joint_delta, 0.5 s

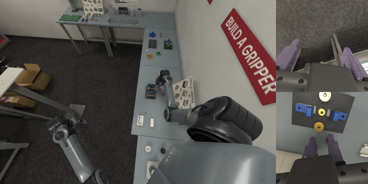R joints 10 5 55 79 -14 -88 -97, 358 -568 1004, 9 6 -99, 82 -57 4, 26. L joints 28 -4 -7 70 0 -99 7, 587 174 1117, 0 0 -100, 0 -100 0, 94. Torso joints 738. Base. Camera 200 -49 1851, 29 -35 -89, -77 -64 0

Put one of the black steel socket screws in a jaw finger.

R519517531335617639570500 L500500500501500499500500
